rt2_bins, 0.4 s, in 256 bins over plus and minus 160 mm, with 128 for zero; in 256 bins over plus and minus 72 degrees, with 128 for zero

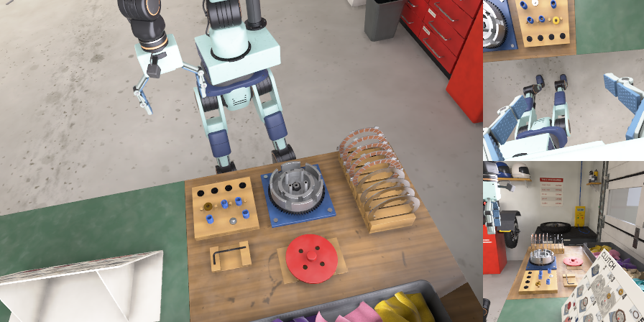R 360 -242 303, 0 0 -100, 0 -100 0, 138. Base. Camera 1107 -223 903, -62 10 -77, 31 94 -13

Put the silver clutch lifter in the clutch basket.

0 128 128 128 128 128 128 0 180 175 118
